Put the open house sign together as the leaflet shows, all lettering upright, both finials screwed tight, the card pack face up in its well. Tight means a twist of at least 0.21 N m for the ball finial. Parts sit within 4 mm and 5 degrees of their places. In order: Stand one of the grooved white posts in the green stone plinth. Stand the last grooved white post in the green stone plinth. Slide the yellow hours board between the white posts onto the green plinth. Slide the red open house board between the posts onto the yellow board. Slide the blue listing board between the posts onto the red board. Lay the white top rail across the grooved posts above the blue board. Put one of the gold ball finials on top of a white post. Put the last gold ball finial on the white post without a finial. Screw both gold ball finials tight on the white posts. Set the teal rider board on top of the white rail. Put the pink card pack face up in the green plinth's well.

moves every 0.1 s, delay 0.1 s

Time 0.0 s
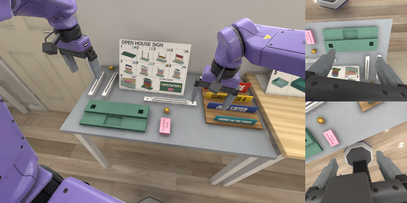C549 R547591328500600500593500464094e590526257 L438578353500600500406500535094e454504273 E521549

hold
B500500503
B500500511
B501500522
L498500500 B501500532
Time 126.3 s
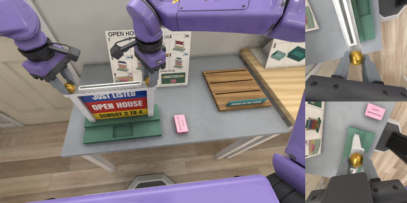C556 R496589330500600500555500416032e573525297 L429589322500600500471500404031e395515248 E494556

R500500500500503500500 L500500500500504500500
R500500500500520500500 L500500500499523500500e488510504
R500500500500540500500 L501500500499545500500
R500500500500555500500e497493495 L500500500499561500500e475525508
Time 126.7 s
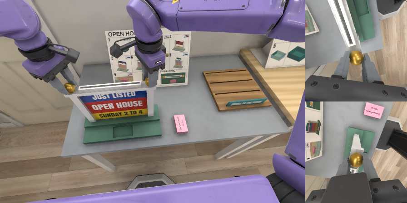C556 R496589330500600500545500411032e573525297 L429589322499600500458500409031e394516248 E494556

R500500500500561500500 L500500499499568500500
R500500500500563500500 L500500499500570500500
R500500500500563500500 L500500500500570500500e480527509
R500500500500563500500 L500500500500570500500
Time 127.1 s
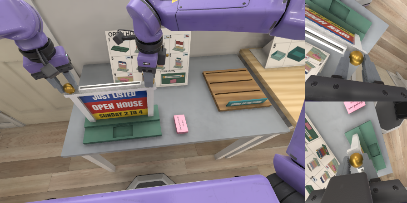C556 R496589330500600500478500403032e572523296 L429589322499600500407500464031e387524251 E494556

R500500500500564500500 L500500500499570500500
R500500500500564500500 L499500500499571500500e486524508
R501500499500564500500e495492493 L500500500500571500500
R501500499500563500500 L500500500500571500500
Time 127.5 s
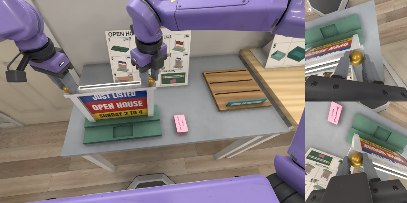C556 R496589330500600500418500442032e571521294 L429589322500600500410500543031e381532253 E494556

R500500499499563500500 L500500500500571500500
R500500500499564500500 L500500500500571500500
R500500500499564500500 L500500500500570500500e493519507
R500500500500564500500 L500500500500570500500
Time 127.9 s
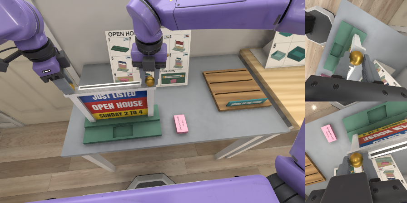C556 R496589330500600500401500511032e570519292 L429589322500600500469500595031e378539256 E494556

R500500500500563500500e492490490 L500500500500571500500
R500500500500563500500 L500500500500571500500
R500500500500563500500 L500500500500571500500
R500500500500564500500 L500500500500571500500e496517506
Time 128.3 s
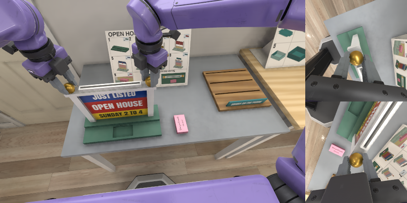C556 R496589330500600500433500575032e568516289 L429589322500600500548500588031e376545258 E494556

R500500500500564499500 L500500500500571500500
R500500500500564500500 L500500500500571500500
R501500500500564500500 L500500500500571500500
R501500500500565500500e487490486 L500500500500572500500e498515507
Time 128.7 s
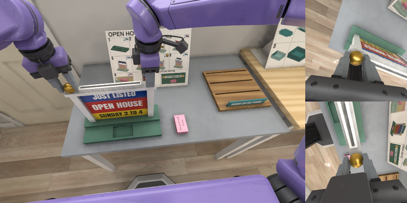C556 R496589330500600500499500600032e564513286 L429589322500600500596500527032e375550260 E494556

R501500500500563500500 L501501500500570500500
R500500500500553500500 L501501500500558500500
R500500500500540500500 L500501500500544500500
R501500500500527500500 L500501500500530500500
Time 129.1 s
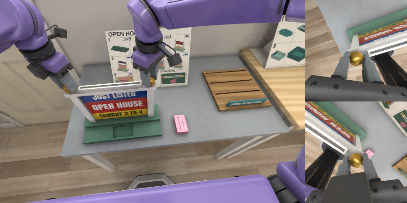C556 R496589330500600500560500580032e561510282 L429589322500600500590500456032e375554262 E494556

R500500500500517500500 L500500500500519500500
hold
L500500500500505500500
hold
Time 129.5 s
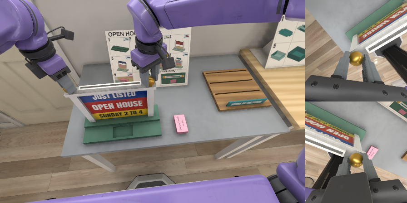C556 R496589330500600500574500567031e559509280 L429589322500600500578500438032e375555262 E494556

R500500500500502500500
hold
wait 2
L500500500500512500500
L500500500500524500500
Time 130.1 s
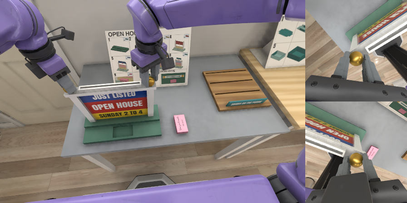C556 R496589330500600500575500567031e559509280 L429589322500600500578500437032e375555262 E494556

L500500500500533500500e500509504
L500500500500535500500
L500500500500534500500
L500500499500532500500
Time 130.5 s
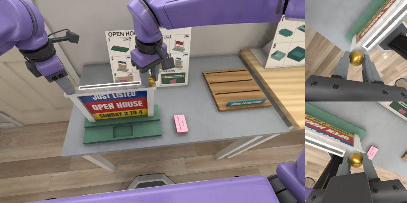C556 R496589330500600500575500567031e559509280 L429589322500600500556500417032e375558263 E494556

L500500500500525500500
L500500500500517500500
L500500500500510500500
hold
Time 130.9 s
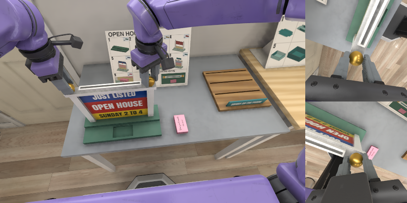C556 R496589330500600500575500566031e559509280 L429589322500600500529500404032e375559264 E494556

hold
hold
hold
L500500500500500500514
L500500500500500500512
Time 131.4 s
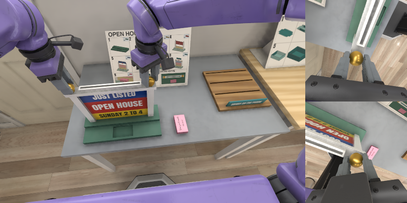C556 R496589330500600500575500566031e559509280 L429589322500600500525500403031e375559264 E494556

hold
hold
L500500500500491500500
L500500500500474500500
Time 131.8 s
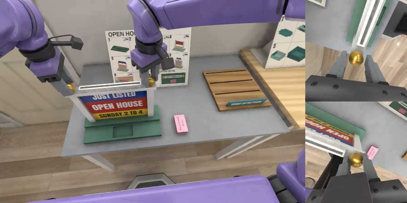C556 R496589330500600500575500566031e559509280 L429589322500600500526500403043e375559264 E494556

L500500500500458500500
L500500500500449500500e500491496
L500500500500445500500
L500500500500445500500
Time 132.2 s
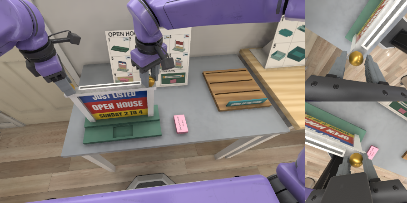C556 R496589330500600500575500566031e559509280 L429589322500600500560500420043e375557263 E494556

L500500500500444500500
L501500500500444500500e501489496
L500499500500454500500
L500499500500471500500
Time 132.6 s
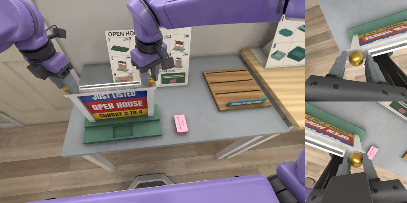C556 R496589330500600500575500566031e559509280 L429589322500600500596500472043e375553261 E494556

hold
hold
hold
hold
